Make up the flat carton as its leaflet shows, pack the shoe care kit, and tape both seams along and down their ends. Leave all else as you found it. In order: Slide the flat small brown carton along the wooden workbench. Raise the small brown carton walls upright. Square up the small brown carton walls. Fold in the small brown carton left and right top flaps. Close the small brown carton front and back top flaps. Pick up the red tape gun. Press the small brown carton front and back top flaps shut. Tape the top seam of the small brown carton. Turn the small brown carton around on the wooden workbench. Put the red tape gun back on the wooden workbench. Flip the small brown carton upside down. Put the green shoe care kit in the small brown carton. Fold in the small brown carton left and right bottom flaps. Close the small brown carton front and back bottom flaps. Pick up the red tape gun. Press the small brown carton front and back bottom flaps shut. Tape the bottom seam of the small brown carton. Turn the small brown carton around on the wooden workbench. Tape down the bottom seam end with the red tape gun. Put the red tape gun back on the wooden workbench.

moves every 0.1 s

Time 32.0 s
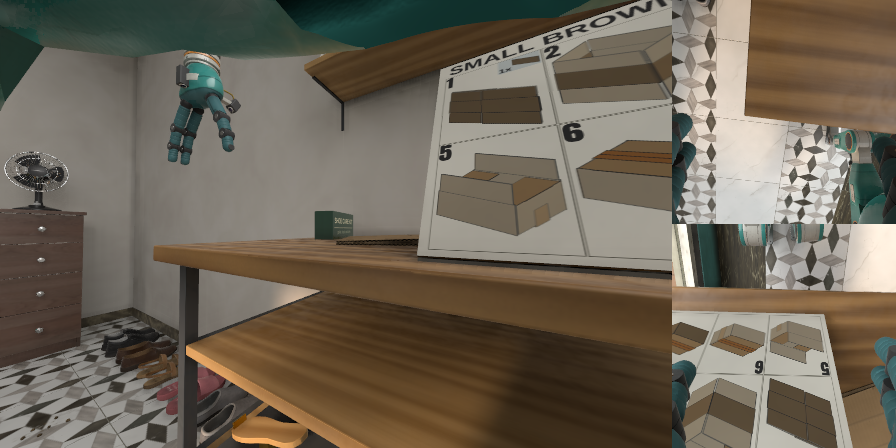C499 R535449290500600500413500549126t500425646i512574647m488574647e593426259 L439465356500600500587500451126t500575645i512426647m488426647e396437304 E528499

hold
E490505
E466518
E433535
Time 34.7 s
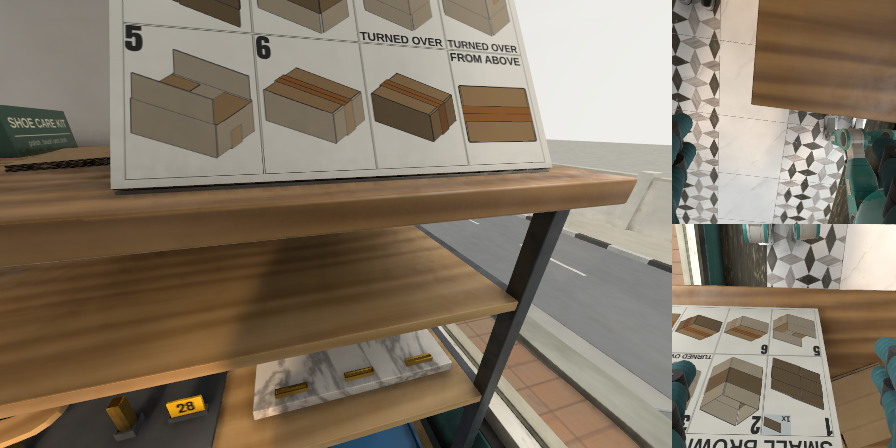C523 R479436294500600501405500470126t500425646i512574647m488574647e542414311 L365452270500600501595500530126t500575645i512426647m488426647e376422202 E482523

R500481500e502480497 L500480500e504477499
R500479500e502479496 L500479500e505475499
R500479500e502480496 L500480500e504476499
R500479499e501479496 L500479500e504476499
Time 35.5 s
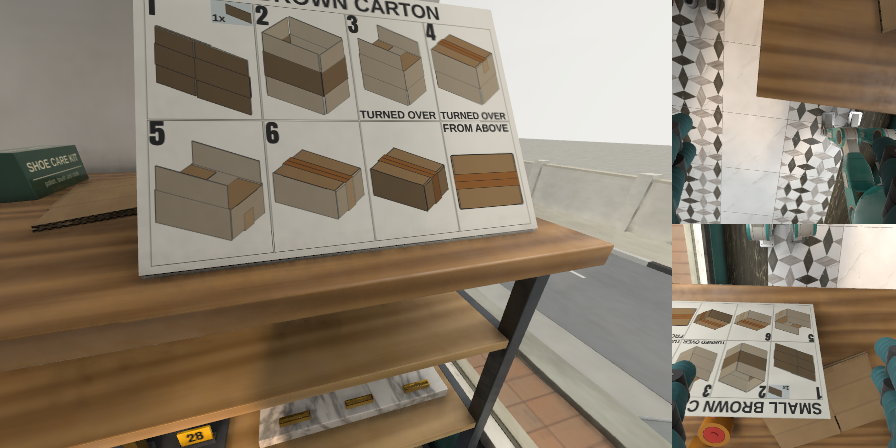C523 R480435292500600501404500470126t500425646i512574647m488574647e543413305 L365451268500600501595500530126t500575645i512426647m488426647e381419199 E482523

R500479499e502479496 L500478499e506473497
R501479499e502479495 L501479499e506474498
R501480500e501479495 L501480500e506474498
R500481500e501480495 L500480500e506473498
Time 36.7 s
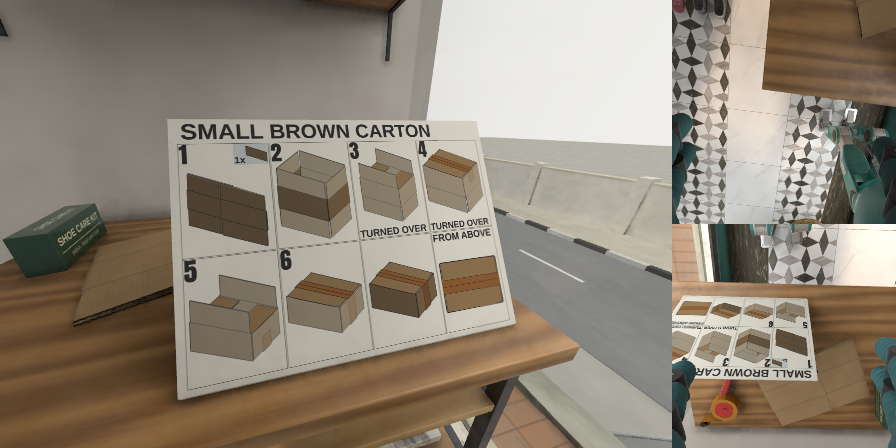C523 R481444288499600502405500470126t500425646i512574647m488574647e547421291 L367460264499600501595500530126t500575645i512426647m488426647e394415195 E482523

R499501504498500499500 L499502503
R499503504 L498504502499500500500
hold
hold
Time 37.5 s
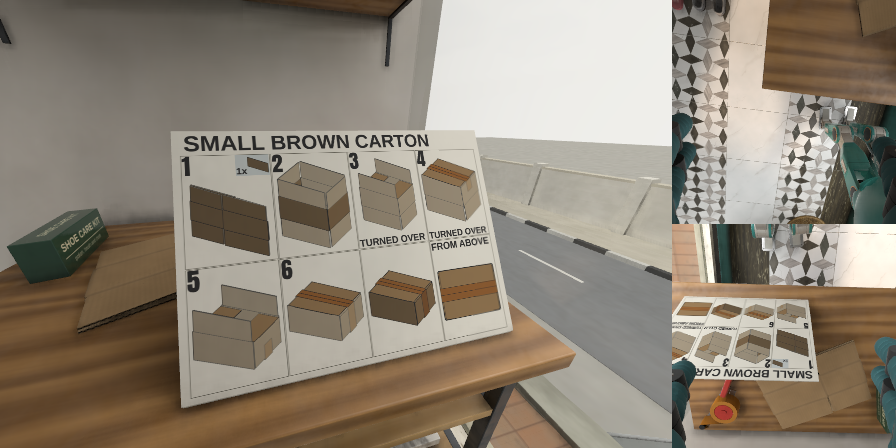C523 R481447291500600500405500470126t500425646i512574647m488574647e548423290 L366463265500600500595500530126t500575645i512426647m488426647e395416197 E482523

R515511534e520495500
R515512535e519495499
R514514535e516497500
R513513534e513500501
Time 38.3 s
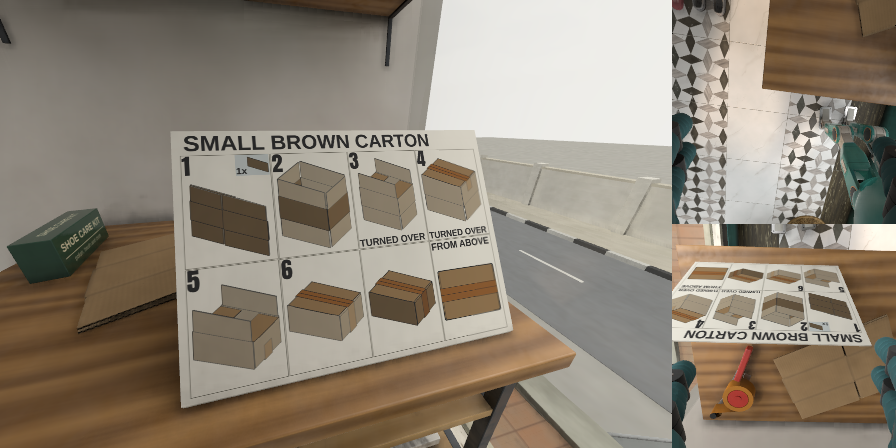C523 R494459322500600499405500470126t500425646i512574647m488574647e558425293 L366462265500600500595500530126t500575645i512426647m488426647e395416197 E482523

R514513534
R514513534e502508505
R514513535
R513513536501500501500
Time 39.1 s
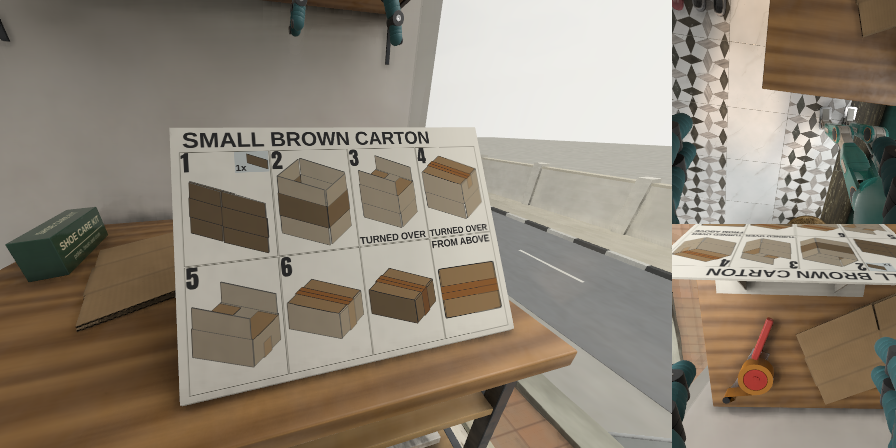C523 R506469350499600500405499470126t500425646i512574647m488574647e555434298 L366461265500600500595500530126t500575645i512426647m488426647e395416197 E482523

R500500501
hold
hold
hold
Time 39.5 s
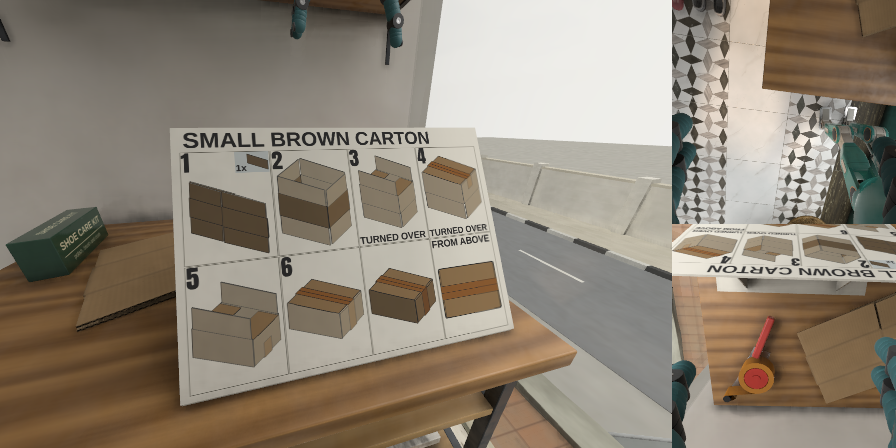C523 R506469350499600500405499470126t500425646i512574647m488574647e555434298 L366461265500600500595500530126t500575645i512426647m488426647e395416197 E482523

R506512509501500500500e503504500
R511524517502500500500
R514530521502500501500
R514535522
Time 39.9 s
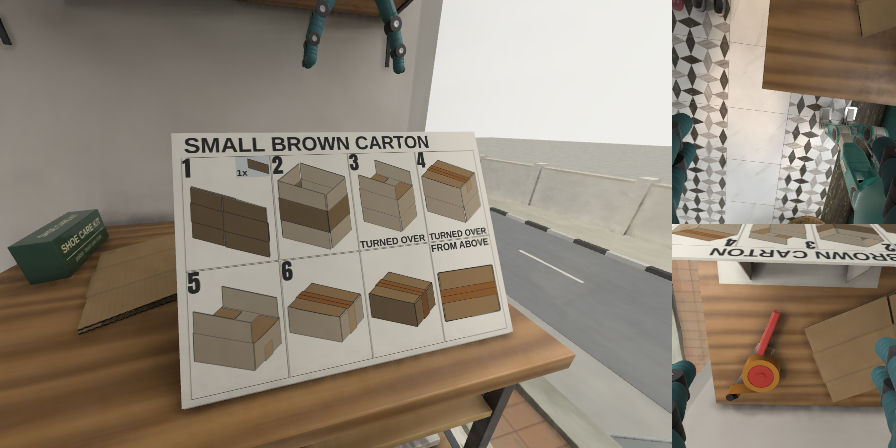C523 R510479356499600502405500470126t500425646i512574647m488574647e557439300 L366463265500600500595500530126t500575645i512426647m488426647e395416197 E482523

R513531521502500501500
R512529520503500501500
R512529519
R512531520502500500500
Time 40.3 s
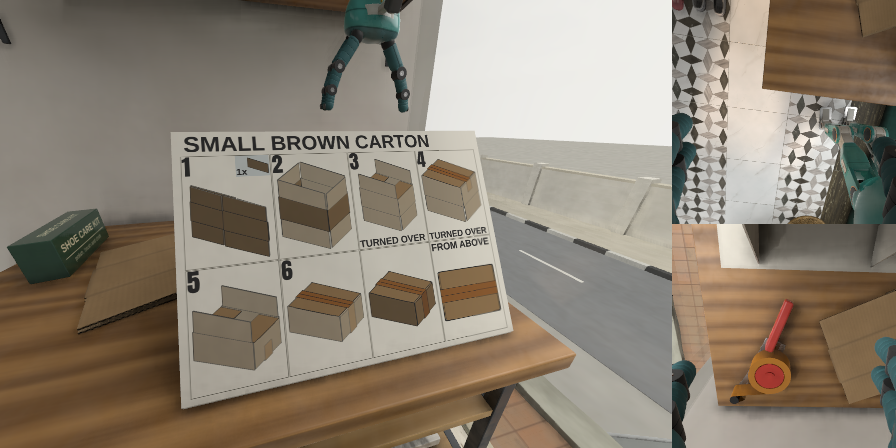C523 R515492365498600505405499470126t500425646i512574647m488574647e560447303 L366462265500600500595500530126t500575645i512426647m488426647e395416197 E482523

R512531520503500500500
R513529521503500501500
R513528520
R512527517502500500500
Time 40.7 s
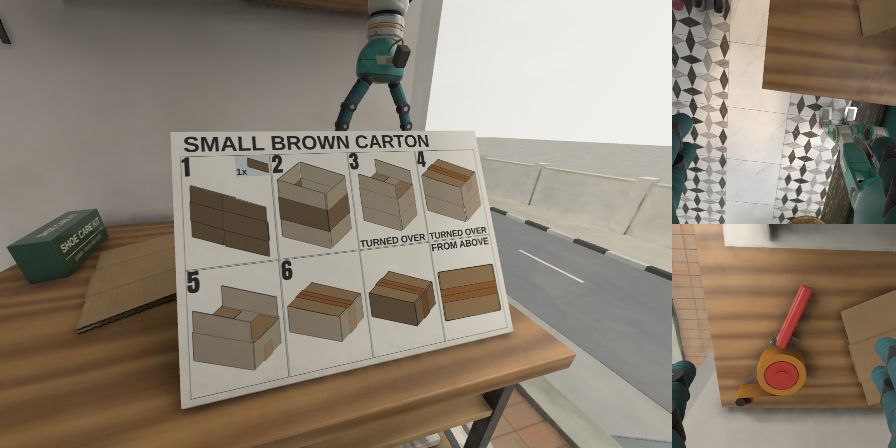C523 R521506374497600507405499470126t500425646i512574647m488574647e559455304 L366462265500600500595500530126t500575645i512426647m488426647e395416197 E482523

R507517511
R503505504
hold
hold
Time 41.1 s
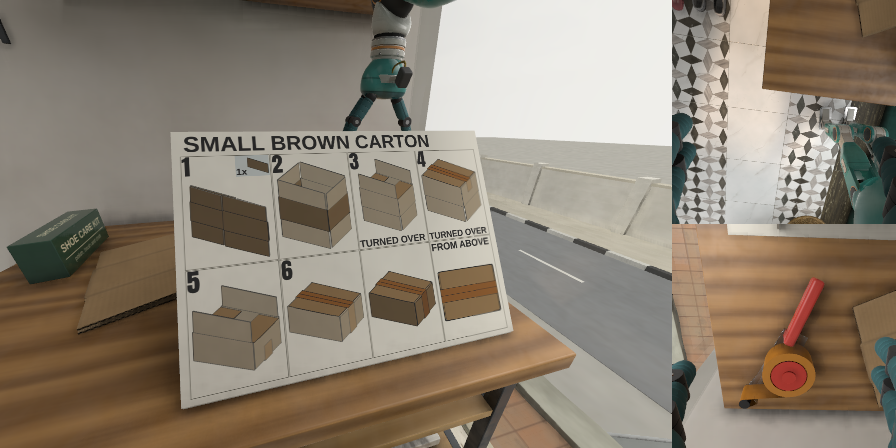C523 R523510377497600509405500470126t500425646i512574647m488574647e558457305 L366462265500600500595500530126t500575645i512426647m488426647e395416197 E482523

hold
R502500499e505496500 B501501500
R505500498 B503504500
R508499497 B506506500
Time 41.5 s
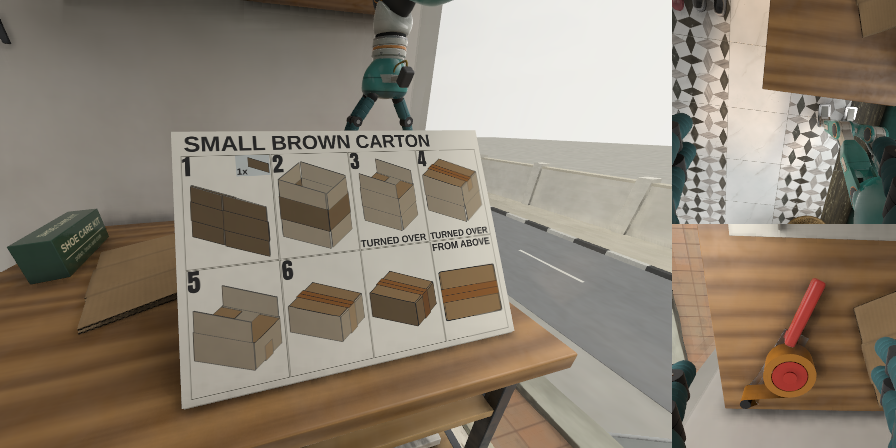C523 R524510376497600509405500470126t500425646i512574647m488574647e560456305 L366462265500600500595500530126t500575645i512426647m488426647e395416197 E482523

R508500496 B508508500
R510501496 B509509500
R512501495 B509510500
R512499494 B508510500
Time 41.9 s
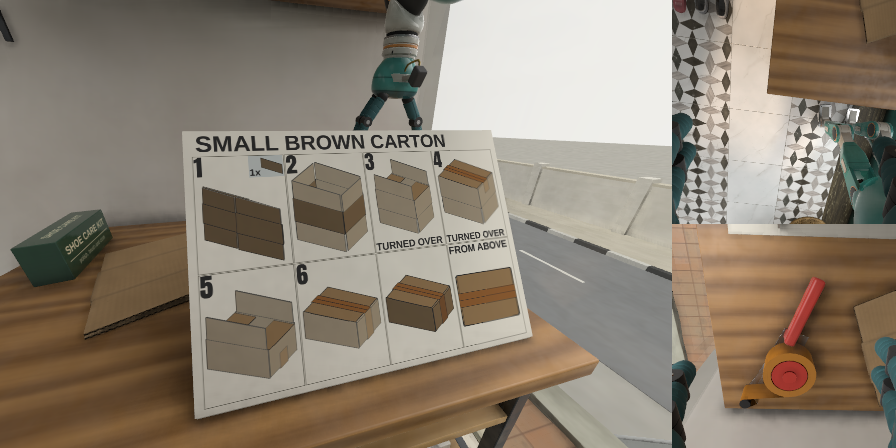C523 R529510374497600509405500470126t500425646i512574647m488574647e568455304 L366462265500600500595500530126t500575645i512426647m488426647e395416197 E482523

R510499495 B507508500
R507499496 B506506500
R505500498 B504504500
R503501499
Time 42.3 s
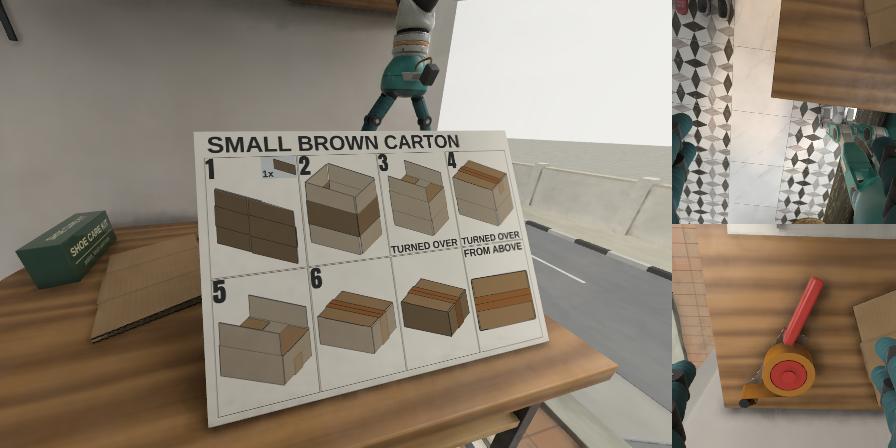C523 R532510372497600509405500470126t500425646i512574647m488574647e573454303 L366462265500600500595500530126t500575645i512426647m488426647e395416197 E482523

R502500499
R502499498 B500501500
R503499499 B501502500
R502500499 B502503500
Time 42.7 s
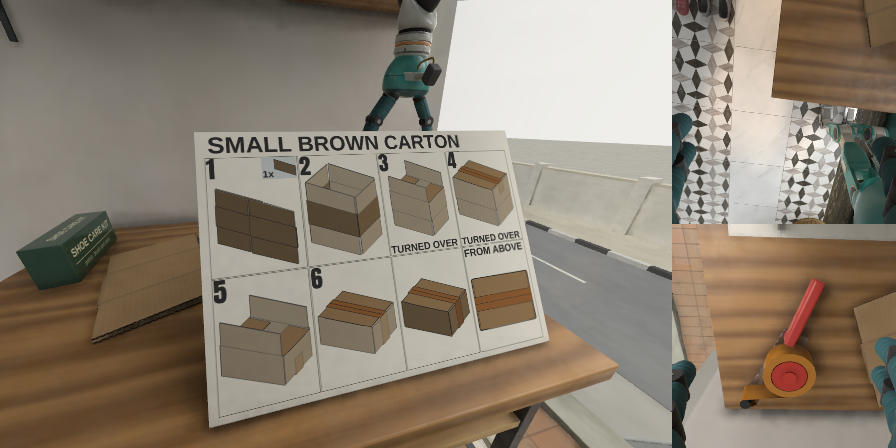C523 R533510372497600509405500470126t500425646i512574647m488574647e574454304 L366462265500600500595500530126t500575645i512426647m488426647e395416197 E482523

R503501499 B503503500
R505500498 B504504500
R506500497 B504504500
R506500497 B505505500
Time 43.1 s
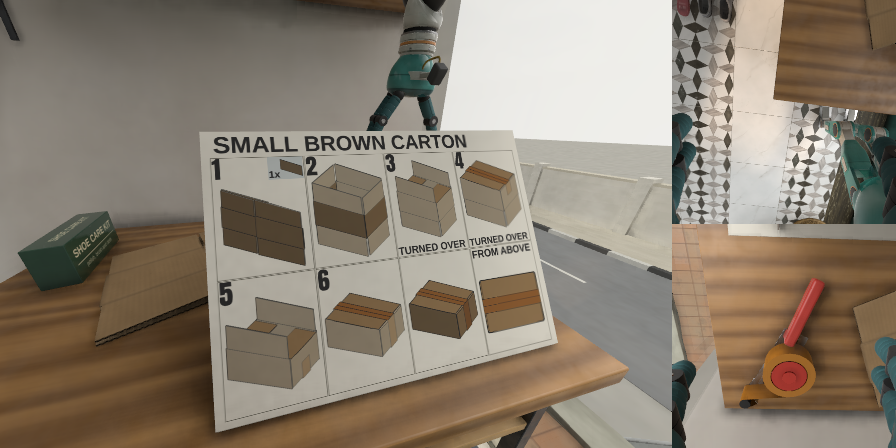C523 R534510371497600509405500470126t500425646i512574647m488574647e577454303 L366462265500600500595500530126t500575645i512426647m488426647e395416197 E482523

R507500497 B505505500
R507500497 B505506500
R508500497 B506507500
R508500496 B506507500
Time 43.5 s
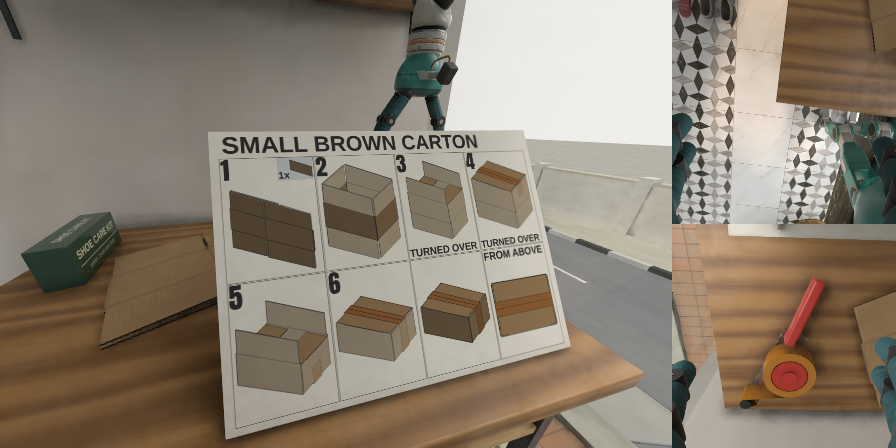C523 R538510370497600509405500470126t500425646i512574647m488574647e581454302 L366462265500600500595500530126t500575645i512426647m488426647e395416197 E482523

R508500496e510495496 B507507500
R509501496 B507507501
R509499496 B507507500
R510500495 B507508500
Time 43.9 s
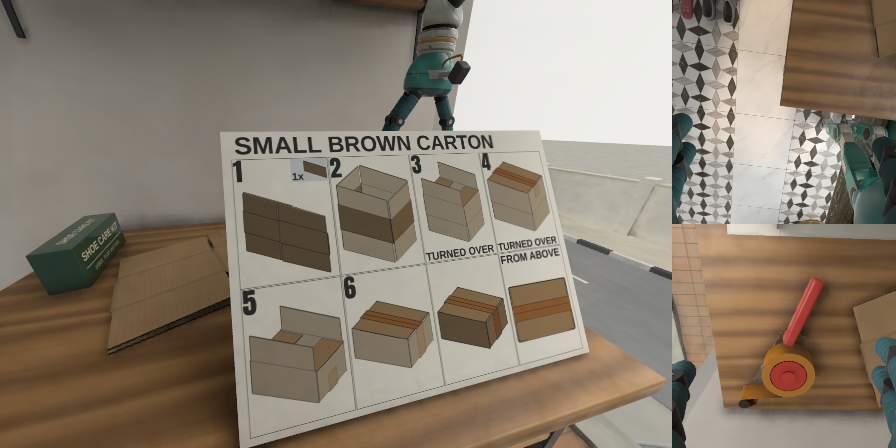C523 R541510368497600509405500470126t500425646i512574647m488574647e585452300 L366462265500600500595500530126t500575645i512426647m488426647e395416197 E482523

R510500495 B507508500
R510500496 B507508500
R510500496 B507508500
R511500496 B507508500
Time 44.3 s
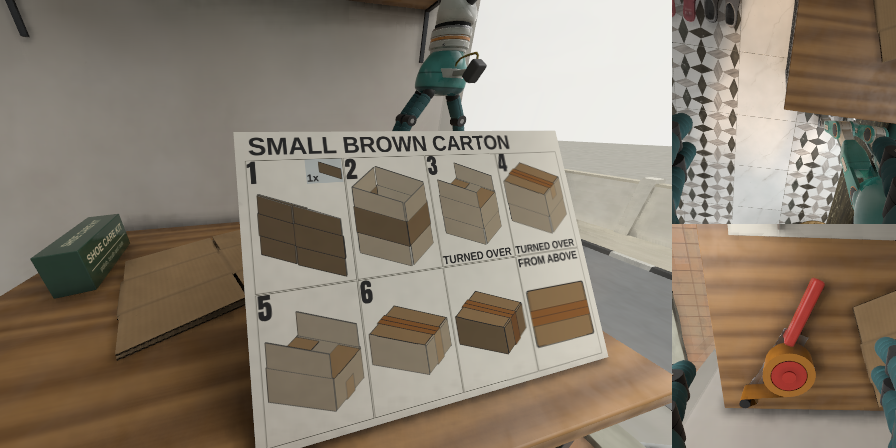C523 R546510366497600509405500470126t500425646i512574647m488574647e590452299 L366462265500600500595500530126t500575645i512426647m488426647e395416197 E482523

R509500495 B507508500
R509500495 B507508500
R508500496 B507507500
R509500497 B506507500
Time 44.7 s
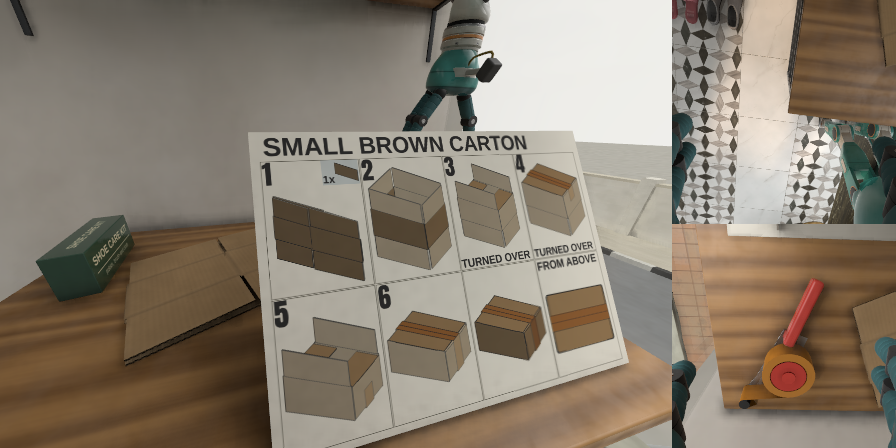C523 R549510364497600509405500470126t500425646i512574647m488574647e594452297 L366462265500600500595500530126t500575645i512426647m488426647e395416197 E482523

R509500496 B506506500
R508500496 B506506500
R507499497 B505506500
R506500497 B505506500
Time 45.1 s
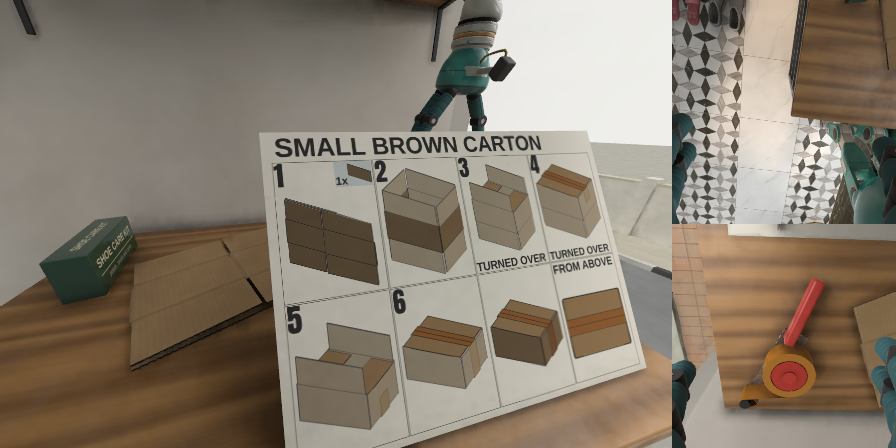C523 R553510362497600509405500470126t500425646i512574647m488574647e597451295 L366462265500600500595500530126t500575645i512426647m488426647e395416197 E482523

R505500497 B504505500
R505500498 B504504500
R505500498 B503503500
R504500499 B503502500
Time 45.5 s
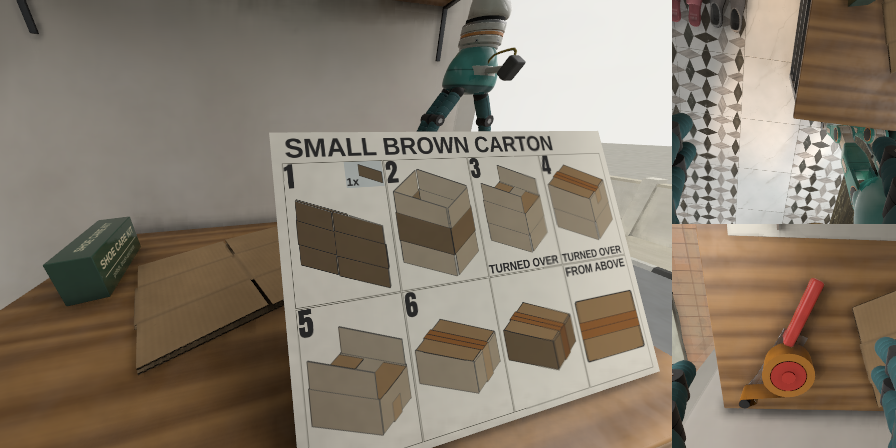C523 R555510361497600509405500470126t500425646i512574647m488574647e599451294 L366462265500600500595500530126t500575645i512426647m488426647e395416197 E482523

R502501499 B502502500
R502500499
hold
hold
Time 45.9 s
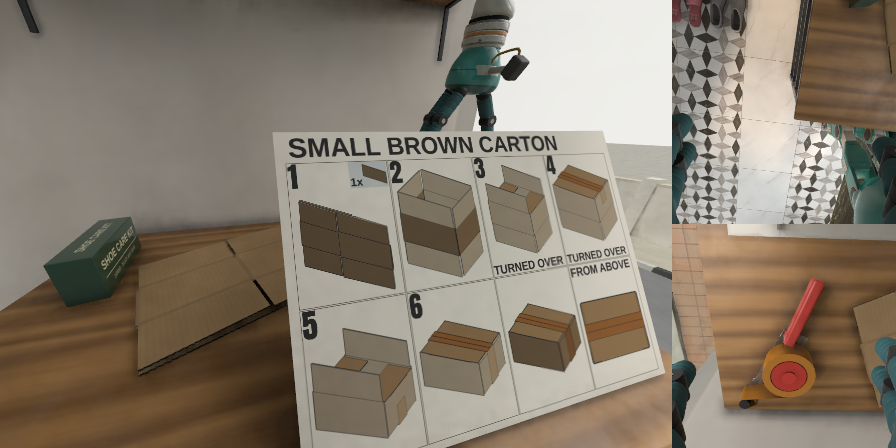C523 R556510361497600509405500470126t500425646i512574647m488574647e600451294 L366462265500600500595500530126t500575645i512426647m488426647e395416197 E482523

hold
hold
hold
hold
hold
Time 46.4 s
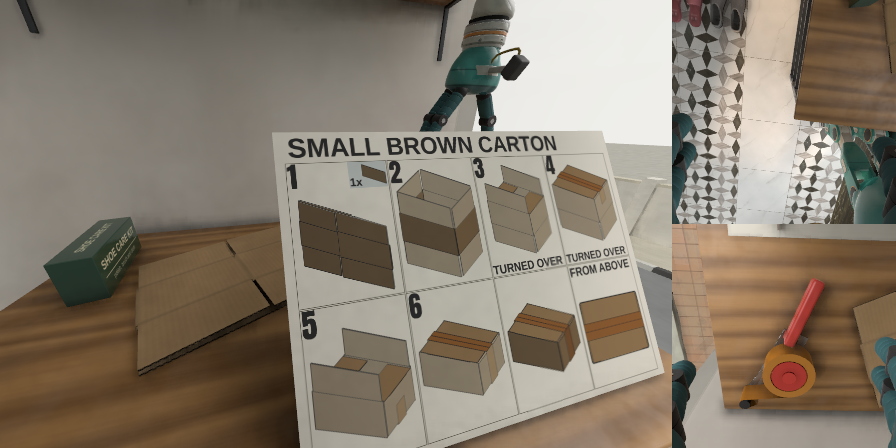C523 R556510361497600509405500470126t500425646i512574647m488574647e600451294 L366462265500600500595500530126t500575645i512426647m488426647e395416197 E482523

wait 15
E502501
E517511
E541525
E559536
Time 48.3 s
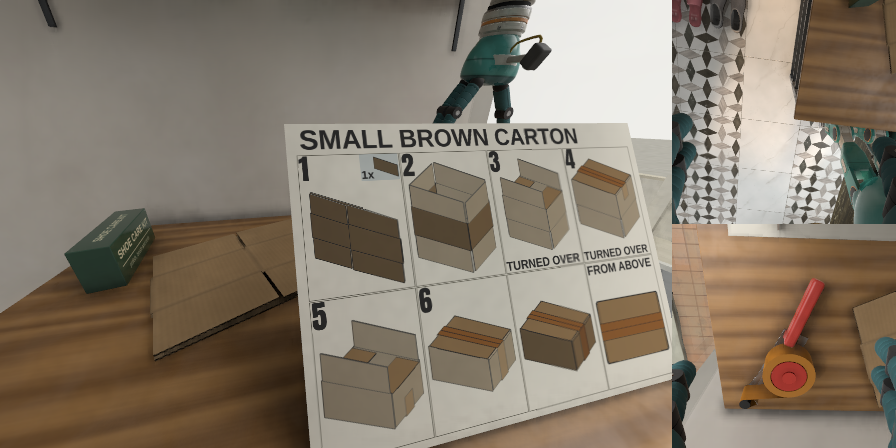C525 R565509357498600509403500476126t500425646i512574647m488574647e604450287 L369461273500600500597500524126t500575645i512426647m488426647e394415204 E486525

E556534
E537522
hold
hold
